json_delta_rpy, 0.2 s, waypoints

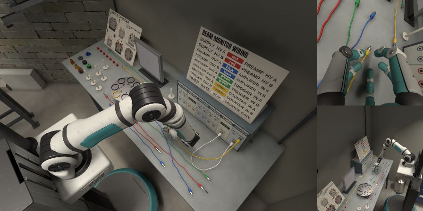R 553 -38 49, 17 70 -69, 88 -43 -22, 43, tips 0 -29 147, 28 -9 147, 17 24 146, -18 24 147, -28 -9 146. Base. Camera 186 -435 1064, 34 46 -82, 74 -67 -7

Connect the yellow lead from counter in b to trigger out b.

{"arm": {"position": {"x": 1.6, "y": 26.1, "z": -1.4}, "rotation": {"roll": 0.0, "pitch": 0.1, "yaw": -0.9}, "thumb": {"thumb_x": 0.0, "thumb_y": 0.1, "thumb_z": 0.0}, "index": {"index_x": -0.1, "index_y": 0.1, "index_z": -0.1}, "middle": {"middle_x": 0.1, "middle_y": 0.0, "middle_z": 0.0}, "ring": {"ring_x": -0.2, "ring_y": 0.3, "ring_z": 0.0}, "little": {"little_x": -0.7, "little_y": -0.2, "little_z": 0.1}}, "base": {"forward": 0.1, "left": 0.0, "turn_left": 0.0}}
